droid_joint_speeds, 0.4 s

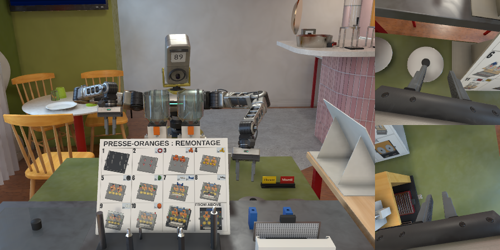R joints 129 75 -104 125 99 -93 49, 378 -300 222, 30 0 -96, 0 -100 0, 22. L joints 105 45 -116 73 94 -48 20, 644 305 111, 53 -8 -84, -16 -99 0, 49. Torso joints 235. Base. Camera 1909 117 762, -95 -3 -31, -3 100 -2

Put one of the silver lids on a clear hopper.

[0.00, 0.00, 0.00, 0.00, 0.00, 0.00, 0.00, 0.80, -0.29, -0.19, -0.02, -0.46, -0.10, 0.22, 0.18, 0.56, 0.000, 0.000, 0.000, 0.000]
